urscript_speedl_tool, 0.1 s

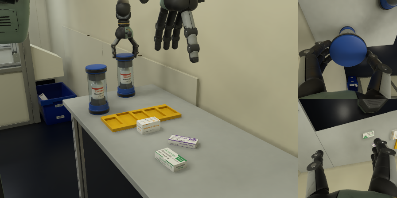R 66 141 730, 0 100 0, -34 0 94, 126, tips 0 -75 145, 23 74 147, 0 74 147, -23 74 147. L -130 349 1669, 0 100 -1, -95 0 -32, 93, tips 0 57 145, 23 -48 147, 0 -53 147, -23 -49 147. Base. Camera 574, 0 34 94, 100 1 0

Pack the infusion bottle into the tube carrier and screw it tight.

speedl(in_tool([0.000, 0.000, 0.000, 0.00, 0.00, 0.00]), a=5) # right
rq_move(0) # right
set_thumb([0.000, 0.000, 0.000]) # right
set_index([0.000, 0.000, 0.000]) # right
set_middle([0.000, 0.000, 0.000]) # right
set_ring([0.000, 0.000, 0.000]) # right
speedl(in_tool([0.001, -0.004, 0.002, -0.01, 0.00, 0.12]), a=5) # left
rq_move(98) # left
set_thumb([0.000, 0.000, 0.000]) # left
set_index([0.000, 0.000, 0.000]) # left
set_middle([0.000, 0.000, 0.000]) # left
set_ring([0.000, 0.000, 0.000]) # left
set_base([0.000, 0.000, 0.00])
